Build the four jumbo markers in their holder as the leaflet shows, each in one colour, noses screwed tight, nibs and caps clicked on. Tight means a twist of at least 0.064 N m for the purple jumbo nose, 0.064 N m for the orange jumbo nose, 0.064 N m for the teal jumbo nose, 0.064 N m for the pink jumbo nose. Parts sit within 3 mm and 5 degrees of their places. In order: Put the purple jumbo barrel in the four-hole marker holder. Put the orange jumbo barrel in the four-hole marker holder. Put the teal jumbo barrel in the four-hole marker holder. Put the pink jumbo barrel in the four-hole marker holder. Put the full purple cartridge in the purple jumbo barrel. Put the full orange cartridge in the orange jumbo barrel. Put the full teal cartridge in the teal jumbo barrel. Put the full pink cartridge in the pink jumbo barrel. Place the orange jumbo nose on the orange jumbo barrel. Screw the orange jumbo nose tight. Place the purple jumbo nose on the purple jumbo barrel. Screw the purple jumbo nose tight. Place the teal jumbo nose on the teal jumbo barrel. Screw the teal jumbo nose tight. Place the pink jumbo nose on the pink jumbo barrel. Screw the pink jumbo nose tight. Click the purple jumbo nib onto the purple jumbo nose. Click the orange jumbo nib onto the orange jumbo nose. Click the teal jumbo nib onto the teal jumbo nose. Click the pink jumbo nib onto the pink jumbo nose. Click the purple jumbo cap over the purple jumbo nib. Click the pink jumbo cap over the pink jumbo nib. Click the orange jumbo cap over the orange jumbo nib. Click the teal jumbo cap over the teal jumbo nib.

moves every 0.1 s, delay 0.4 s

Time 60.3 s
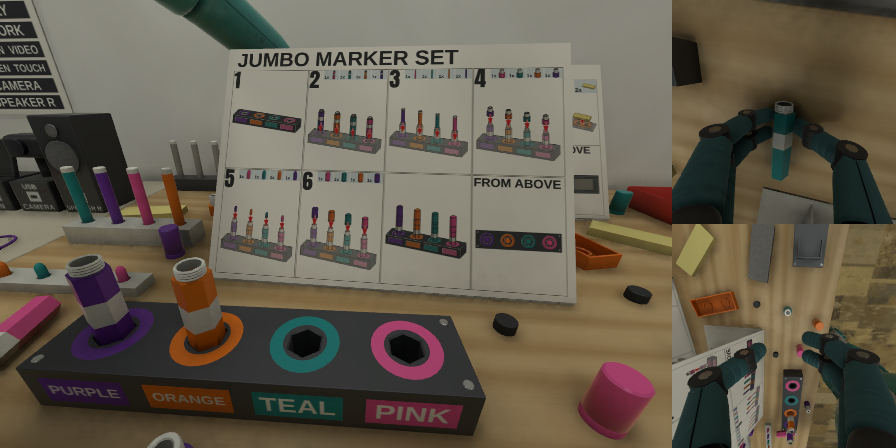C524 R580492293501600500502500400039t500471645i512528646m488528646e604432222 L473548400489599500599511503019t500517645i512481647m488480647e447462339 E540525

L502453500
L503449498
L506448495
L509448493
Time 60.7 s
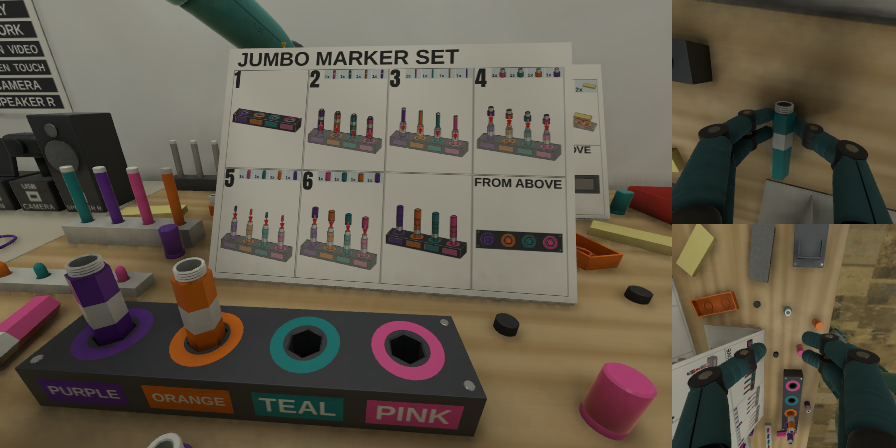C524 R580492293501600500502500400039t500471645i512528646m488528646e604432222 L473542400489599500599511503019t500517645i512481646m488481646e446459338 E540525

L511450490e501475494
L512452487
L514452483
L515453480
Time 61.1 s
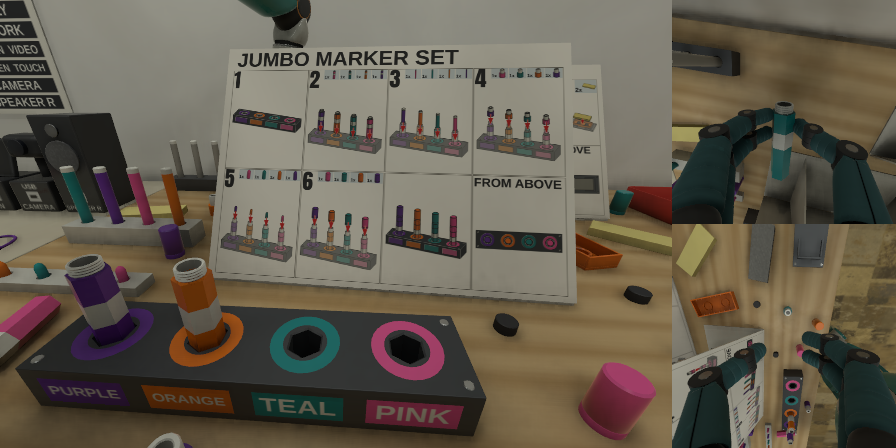C524 R580492293501600500502500400039t500471645i512528646m488528646e604432222 L475521399489599500599511503019t500517645i512481646m488481646e443448336 E540525

L517458476
L518463471
L520467466
L521471462e497482491
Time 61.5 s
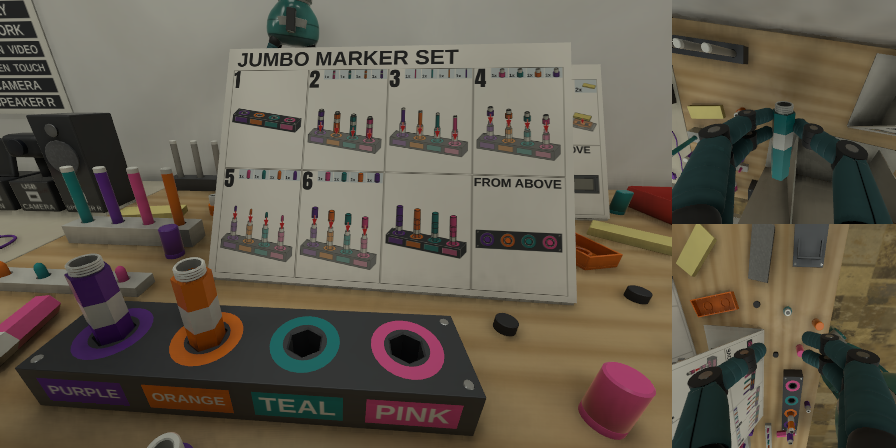C524 R580492293501600500502500400039t500471645i512528646m488528646e604432222 L480499394489599501599511503019t500517645i512481646m488481646e442438333 E540525

L522478458e497483491
L523483455e497486492
L521490453e497490494
L520494451e498491494
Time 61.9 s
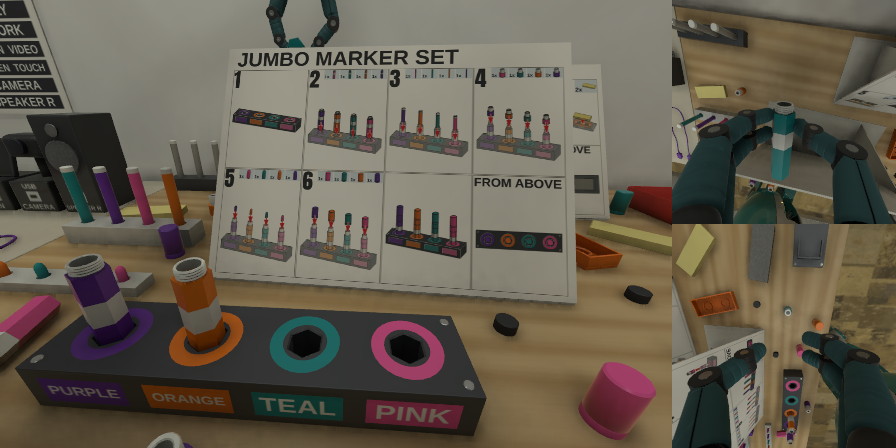C524 R580492293501600500502500400039t500471645i512528646m488528646e604432222 L488481381489599501599511503019t500517645i512481646m488481646e441430330 E540525

L520501450e499493495
L519509450e501495497
L515517454e501496498
L511527458
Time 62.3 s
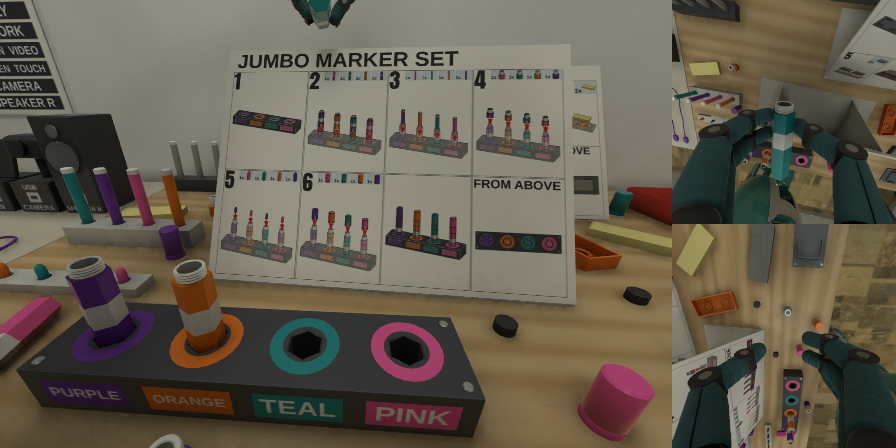C524 R580492293501600500502500400039t500471645i512528646m488528646e603432222 L498474362488599501599512503019t500517645i512481646m488481646e439424326 E540525

L509536467
L508542475
L506540485
L503533492e506506504
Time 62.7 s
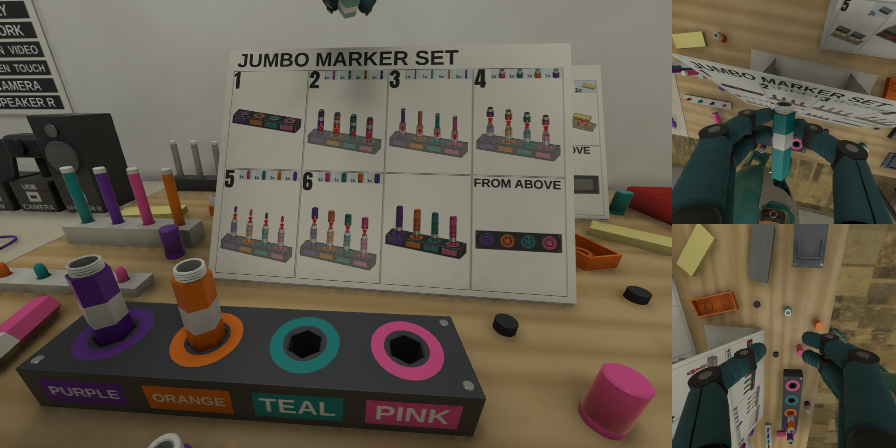C524 R580492293501600500502500400039t500471645i512528646m488528646e604432222 L506477340488599501599512503019t500517645i512481646m488481646e439421325 E540525

L501523497
L500514499
L500507499
hold
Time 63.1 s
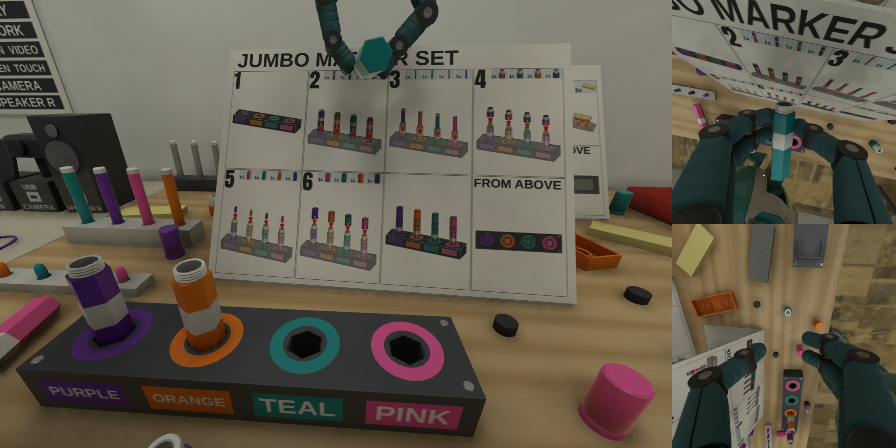C524 R580492293501600500502500400039t500471645i512528646m488528646e604432222 L509494329488599501599512503019t500517645i512481646m488481646e443424327 E540525

hold
hold
B500499502
B499495507
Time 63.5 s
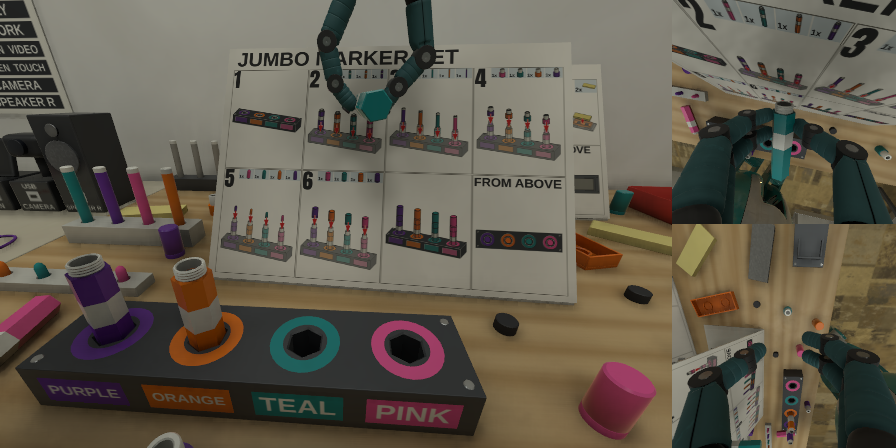C524 R580492293501600500502500400039t500471645i512528646m488528646e604432222 L510501328488599500599512503019t500517645i512481646m488481646e444425328 E540525

B499489515
B499482523
B498477529
B498473535
L500500500t500494498i500507498m500508497 B498470540
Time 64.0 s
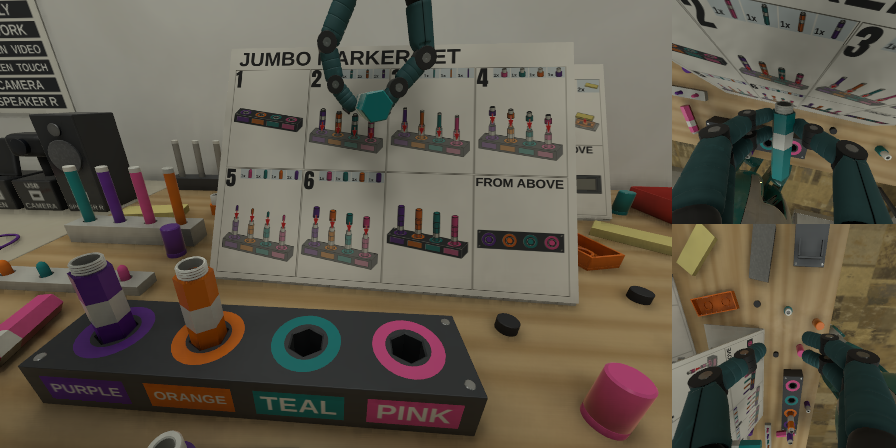C524 R580492293501600500502500400039t500471645i512528646m488528646e604432222 L510501328489599500599511503019t500517645i512481646m488481646e444425327 E540525

B498467544
B498466546
B498465547
B498465546
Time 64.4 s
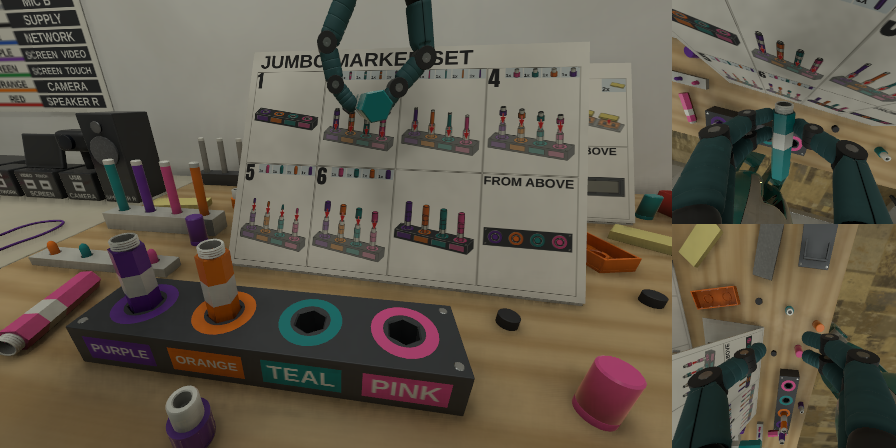C524 R580492293501600500502500400039t500471645i512528646m488528646e604432222 L510501328489599500599511503019t500517645i512481646m488481646e444425328 E540525

B498466544
B498469541
B498472537
B498477532
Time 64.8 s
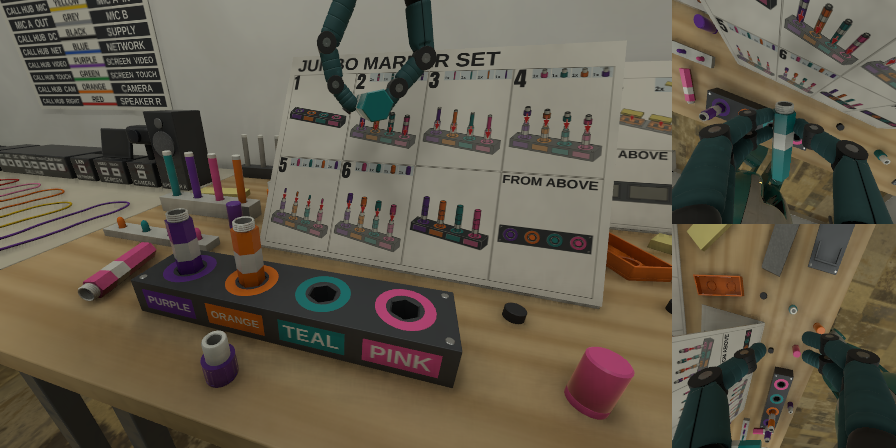C524 R580492293501600500502500400039t500471645i512528646m488528646e604432222 L510501328489599500599511503019t500517645i512482646m488481646e444425328 E540525

B499482526
B499487518
B499492510
hold
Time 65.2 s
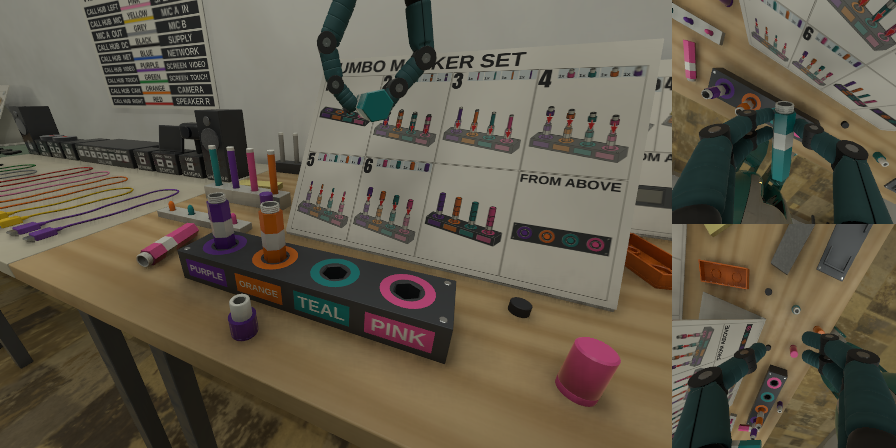C524 R580492293501600500502500400039t500471645i512528646m488528646e603432223 L510501328489599500599511503019t500517645i512482646m488481646e444425328 E540525

hold
hold
hold
hold
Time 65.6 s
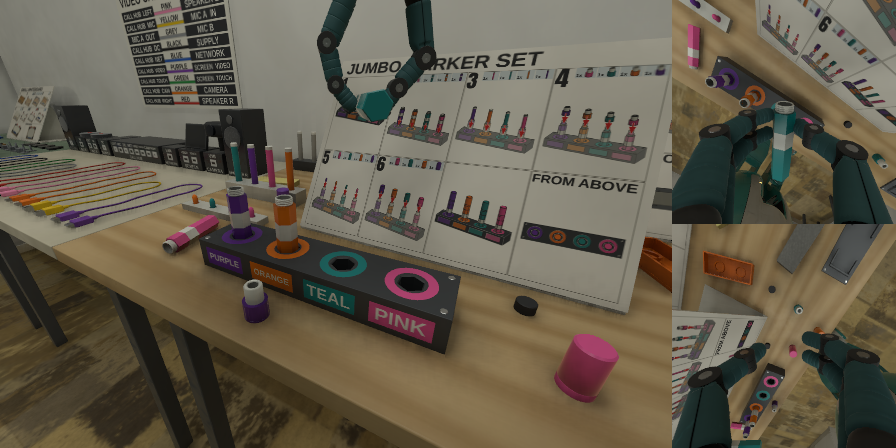C524 R580492293500600500502500400039t500471645i512528646m488528646e603432222 L510501328489599500599511503019t500518645i512482646m488481646e444425328 E540525

L500501498504499501500
L499503496509498503500
L499504494513498504500
L499505493515498505500
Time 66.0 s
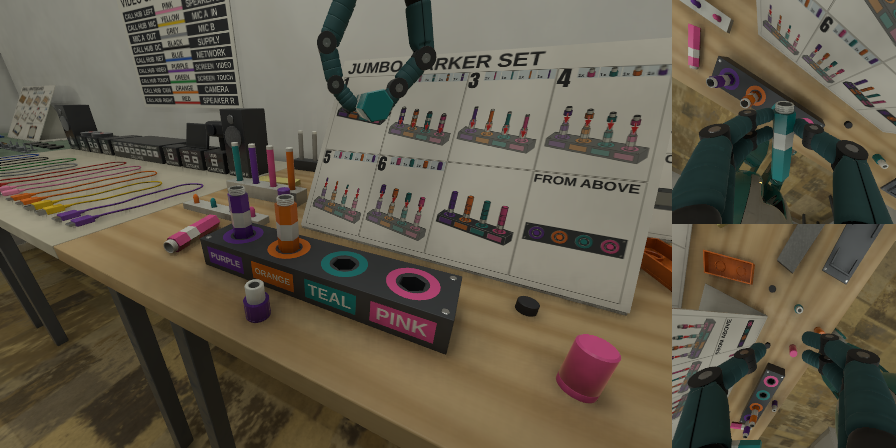C524 R580492293501600500502500400039t500471645i512528646m488528646e604432222 L510501328489599500599511503019t500518645i512482646m488481646e444425328 E540525

L498506492517497505500
L498506491517497505500
L498506491517497505500
L498506492517497504500
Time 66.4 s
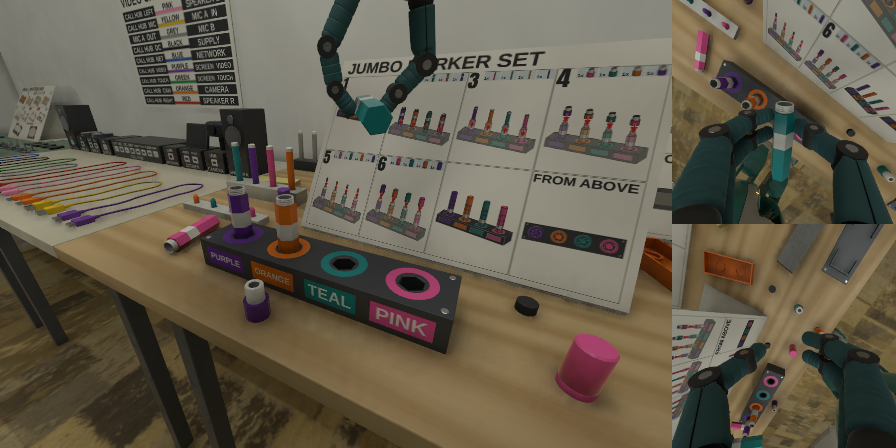C524 R580492293501600500502500400039t500471645i512528646m488528646e604432222 L509502327485598512599514507019t500518645i512482646m488481646e447423327 E540525

L498506492517498504500e534490487
L498506491517498504500
L498506492517498503500
L498507492517498503500
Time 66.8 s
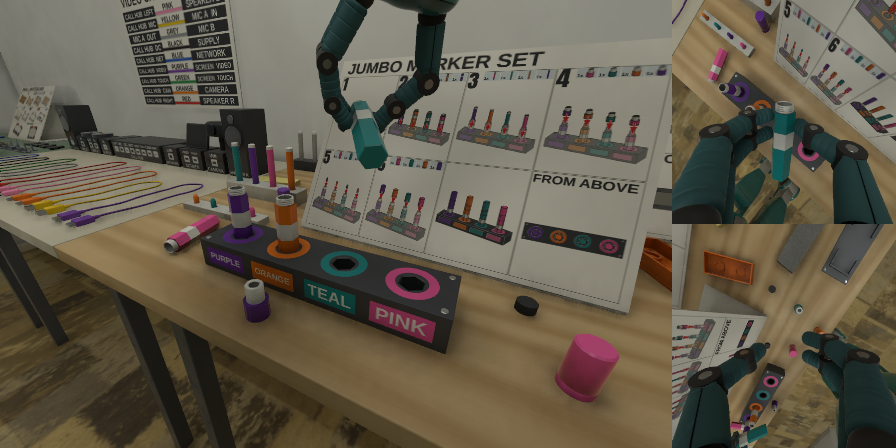C524 R580492293501600500502500400039t500471645i512528646m488528646e604432222 L508505323476591535597519516019t500518645i512482646m488481646e458419324 E540525

L498508492517498503500
L498508493517498503500
L497508493517498503500
L498509493517499503500
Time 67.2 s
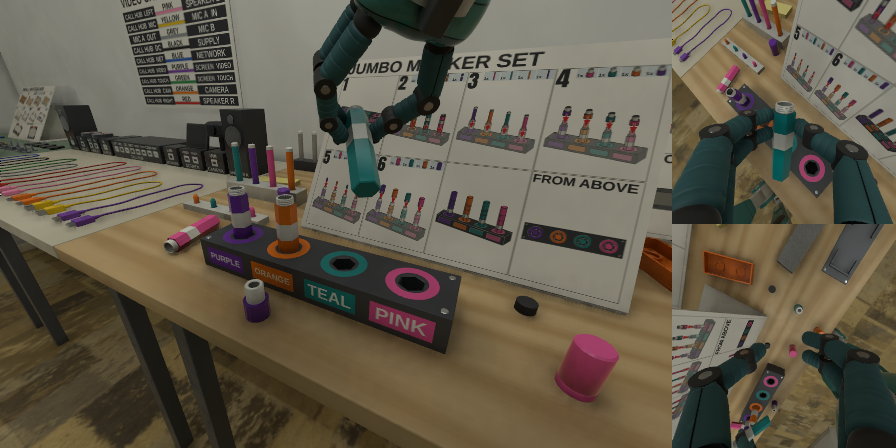C524 R580492293501600500502500400039t500471645i512528646m488528646e604432222 L507507320470577556595519524019t500518645i512482646m488481646e474416318 E540525

L499509494517499502500
L499509494517499502500
L499508494517500502500
L499509494518500502500e534525474
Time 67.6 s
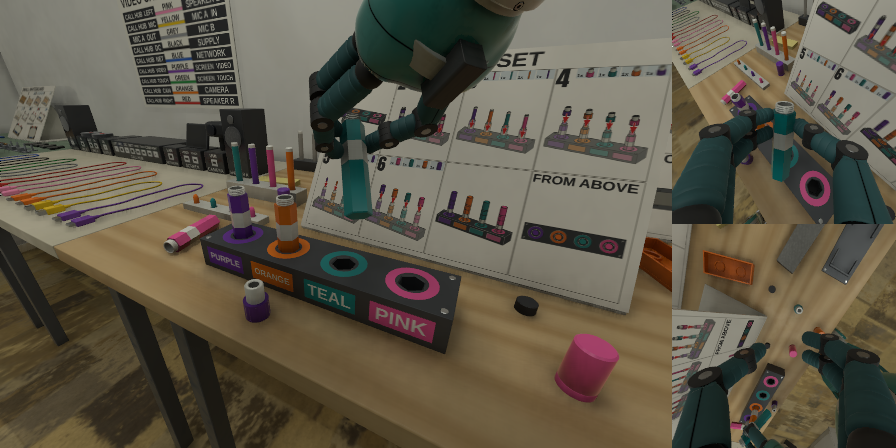C524 R580492293501600500502500400039t500471645i512528646m488528646e604432222 L506510318465558573594516531019t500518645i512482646m488481646e493420310 E540525

L498509495518500502500e533526468
L498509496517501502500e530525464
L498510498517501501500e526528466
L499509499516501501500e521528469
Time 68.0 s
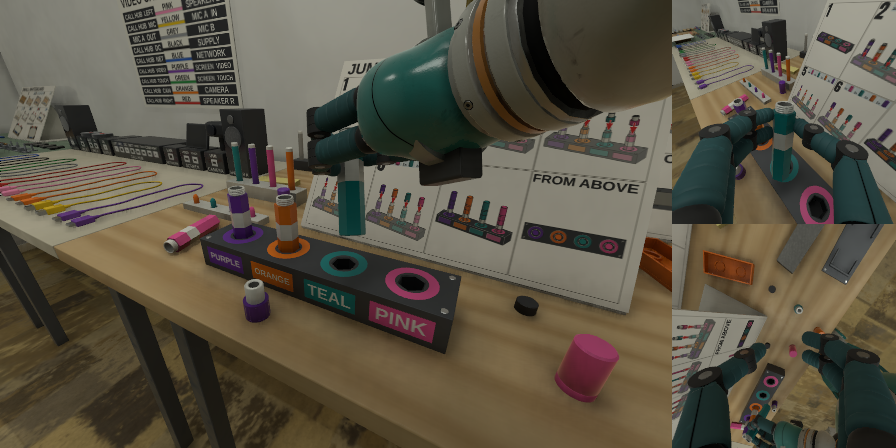C524 R580492293501600500502500400039t500471645i512528646m488528646e604432222 L506514315463536586593511536019t500518645i512482646m488481646e509429301 E540525

L499511499511501501500e515524476
L500510499505501500500e508516485
L500508500e504510492
L500505500500500500500
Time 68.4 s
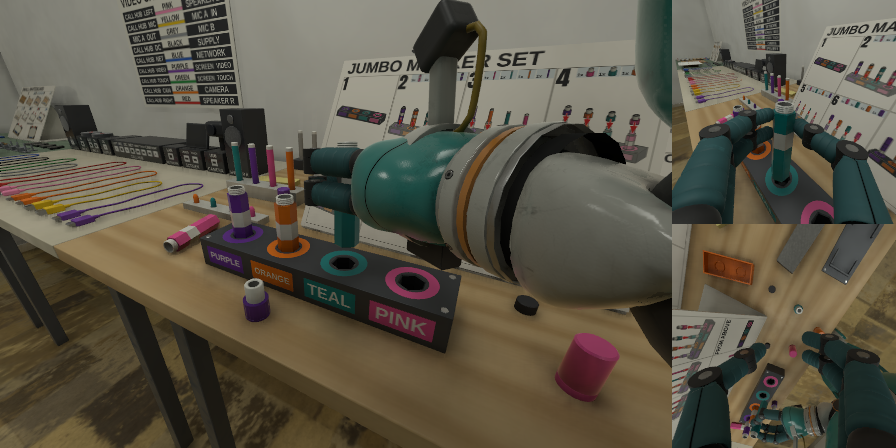C524 R580492293501600500502500400039t500471645i512528646m488528646e604432222 L505517314463511592593503537019t500518645i512482646m488482646e523441286 E540525

L500503500
hold
hold
hold
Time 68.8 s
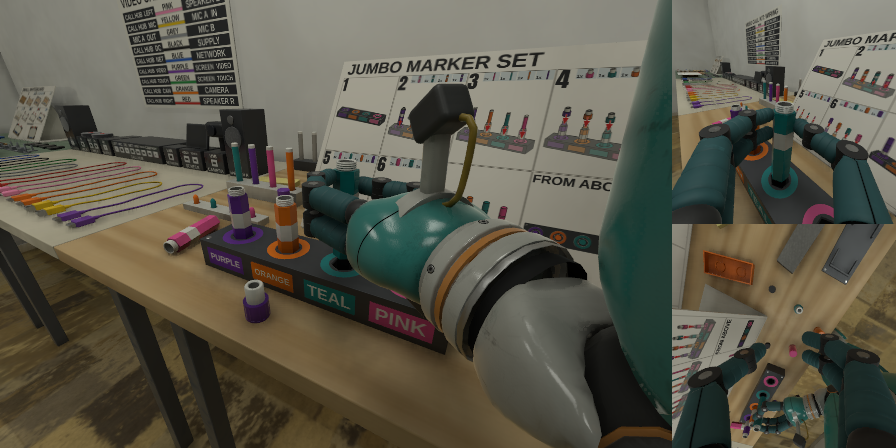C524 R580492293501600500502500400039t500471645i512528646m488528646e604432222 L505521314464500593593500536019t500518645i512482646m488482646e527449279 E540525

hold
L499500500501500500500
L499501500502501500500
L500502500502501500500
L500502500502500500500
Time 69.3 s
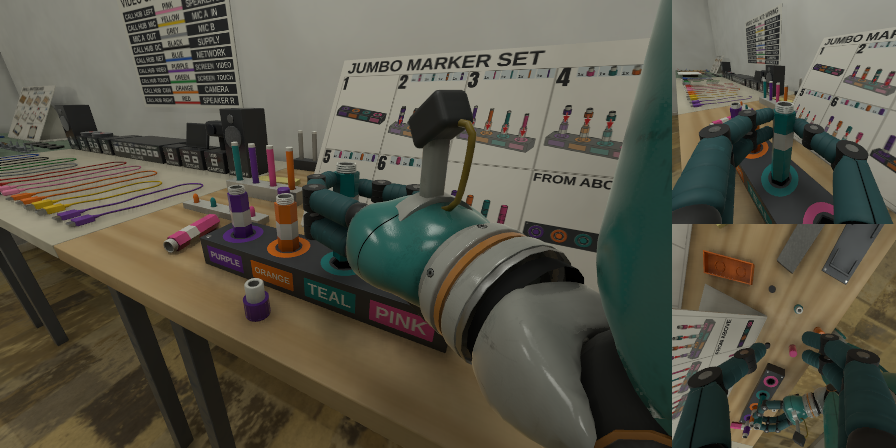C524 R580492293501600500502500400039t500471645i512528646m488528646e604432222 L505521314464500593593500536019t500518645i512482646m488482646e528449279 E540525

hold
L500501499
L500502499
L500504500
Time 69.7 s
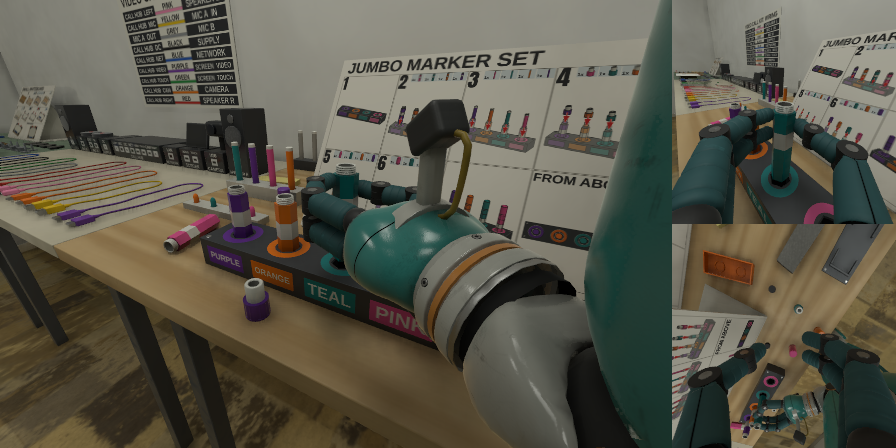C524 R580492293501600500502500400039t500471645i512528646m488528646e604432222 L505522314465498594594499535019t500518645i512482646m488482646e528451278 E540525

L501504501
L500505500
L500505500
L500505500
